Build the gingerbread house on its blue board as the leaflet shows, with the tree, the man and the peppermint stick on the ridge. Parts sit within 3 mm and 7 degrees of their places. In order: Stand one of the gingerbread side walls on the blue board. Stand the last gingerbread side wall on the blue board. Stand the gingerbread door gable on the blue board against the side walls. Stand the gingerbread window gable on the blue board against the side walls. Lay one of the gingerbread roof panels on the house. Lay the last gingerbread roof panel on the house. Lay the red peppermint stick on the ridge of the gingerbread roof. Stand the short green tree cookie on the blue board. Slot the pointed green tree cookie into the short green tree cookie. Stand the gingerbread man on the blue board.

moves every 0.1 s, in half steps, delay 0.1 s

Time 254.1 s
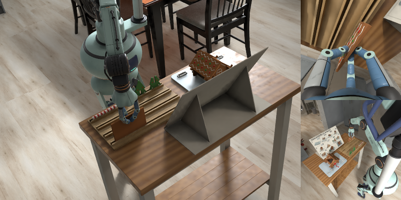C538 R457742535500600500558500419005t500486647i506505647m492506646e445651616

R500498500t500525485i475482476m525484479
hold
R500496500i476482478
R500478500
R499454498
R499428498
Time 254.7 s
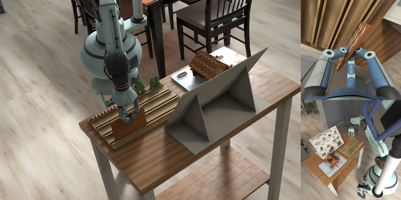C538 R457740535500600500558500419002t500488647i504505646m494505645e445650616

R501412504501502502500
R513406515503508503500i477482479
R532412530505516503500
R554436549509524503500
R569462565512532505500
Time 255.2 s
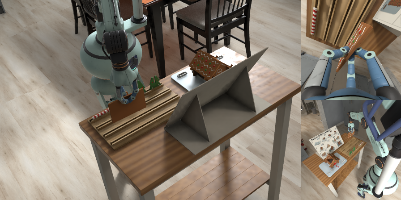C538 R460718538499600502553502415002t500488647i504505646m494505645e446643622

R577482571514536506500
R577494571514536506500
R575502569514536504500
R573504568513536502500
R569504565515534500500
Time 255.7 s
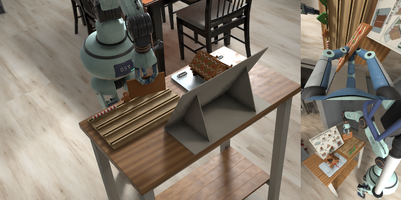C538 R480713557496599514523514404002t500488647i504505646m494505645e454637629

R569502565515534500500
R570504567515536500500t500524485i478482480
R571506569514536498500
R574504568516536497500
R576504565515536495500
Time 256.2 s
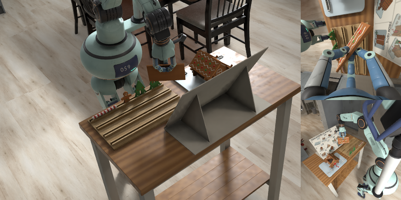C538 R501714577503596527488528405002t500488647i504505646m494505645e461634636

R574504566513536496500
R573504570513536494500
R571502569512534492500
R570500567512536492500
R569498565512536492500t500525484i476483478
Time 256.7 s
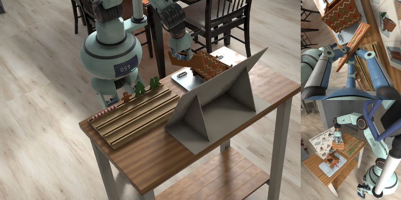C538 R519715594516592535462539416002t500488647i504505646m494505645e464630642

R568498567512536490500
R569502569512536490500
R571508569510536491500
R573514570509536489500
R571524569509534487500
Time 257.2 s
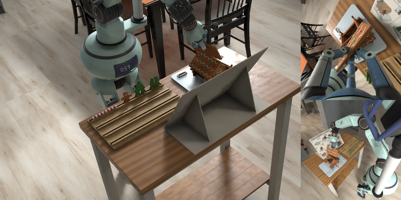C538 R539715613534587536440550438002t500489646i504506646m494505645e465625651

R553542551505526490500
R534560531502518493500
R519562515501510496500
R507550504
R501530502
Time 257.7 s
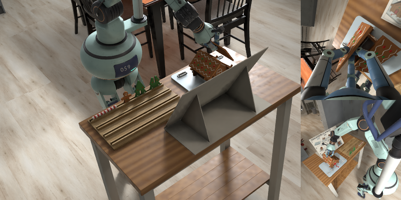C538 R552728625548582531432557454002t500489646i504506646m494505645e470626653

hold
R500500500
hold
hold
R500508500499500502500
R500516500497498503500
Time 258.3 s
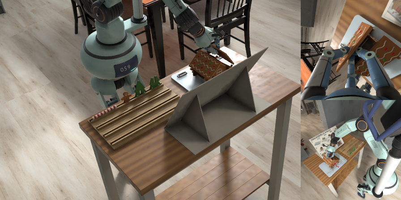C538 R552731626548582531432557454002t500489646i504506646m494505645e471627653

R499516498
R499512498
R498506499
hold
R500500500
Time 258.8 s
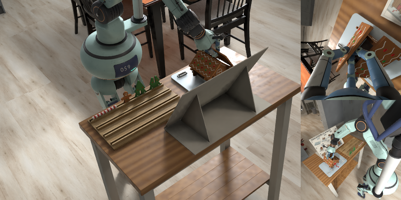C538 R552734625546583530432556453002t500489646i504506646m494505645e472628652

hold
Rt500519489i481486485m519488486
Rt500507497i493495496m507496496
Rt500499500i501500500m499500500
Rt500497500i503501500m497501500
Rt500496499i504502499m496502499
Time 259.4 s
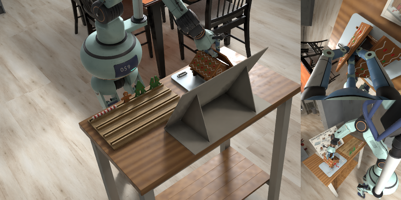C538 R552735625547583530432556453005t500487647i505506646m493506646e472628652

Rt500494499i509503500m494502500
Ri509503500m494502501
Rt500498500i507501500
R500500500501500502500t500501500i503500500m497501501
R497496497497500505500
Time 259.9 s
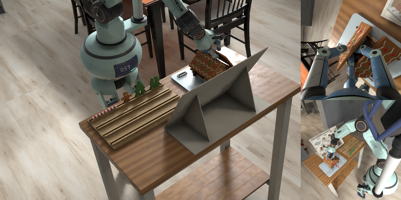C538 R552734625547583530432556453020t500480646i514510646m486509646e472628652

R492492494495500506500i501500501
R490490495494500508500
R490492495494500508500
R492492494494500508500
R492492494495500510500
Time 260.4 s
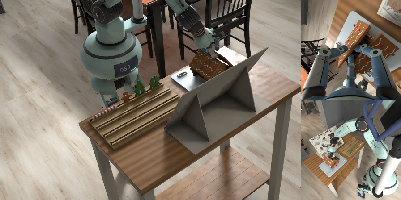C538 R549733624541587527428549451021t500482646i516510647m484509646e471626654

R493492496495500510500
R493492496493500511500
R493484496492500515500
R492474494489498520500
R490468495485498521500
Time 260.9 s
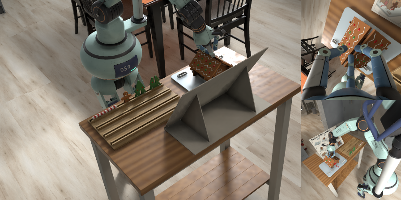C538 R547730622532592521424539448021t500482646i516510647m484509646e470625656

R490464495485500521500
R493476498491500513500
R499492498497500505500
hold
hold
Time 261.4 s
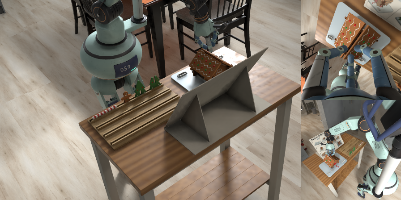C538 R545724621519597513420523445021t500482646i516510647m484509646e470623659

Rt500499501
Rt500491504i508504503m492504504
Rt500473506i525514506m474515506
Rt500452503i543525503m458524503
Rt500450497i545526496m455526496
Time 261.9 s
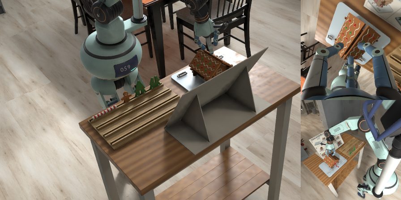C538 R545724621519597513420523445058t500463652i532518652m468518652e470623659

Rt500465494i531518494m468518494
Ri516509495
Rt500494498
Ri502501499
hold
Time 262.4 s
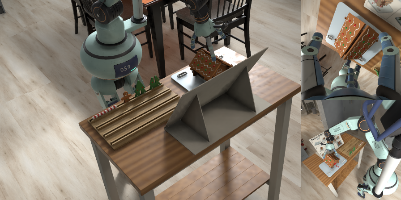C538 R545724621519597513420523445142t500418647i571541647m429540647e470623659

R486502494500496500500t500511500i491495500m509495500
R459504481499486502500t500513500i490494500m510494500
R433508472497476503500t500511499i491495499m509495499
R417512466497468503500t500507499i492495499m508495499
R411516462497466505500t500506500i491495500m509495500
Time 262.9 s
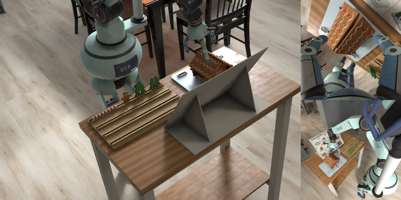C538 R535725617517598514428522435122t500431647i560534647m440534647e467622658

R412518457497464505500t500505500i490494500m510494500
R412516455495464504500t500506500i490494500m510494500
R409512460495464504500t500507500i490494500m510495500
R405510462495464504500t500508500i490494500m510494500
R400512459495464504500t500508500i490494497m510494497
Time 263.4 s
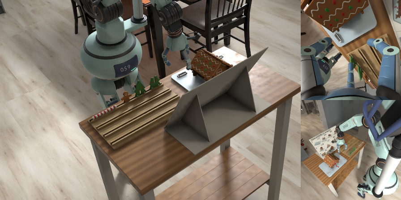C538 R510729605509599515453517413092t500441647i545526647m455526647e460621655

R399516455495462504500t500508500i490494493m510494493
R403518454493462504500t500508500i489494488m511494488
R406520457493464504500t500509498i489494489m511494489
R406520459495464504500t500512493i491495493m509495493
R404516460494462502500t500512490i497498497m503498497
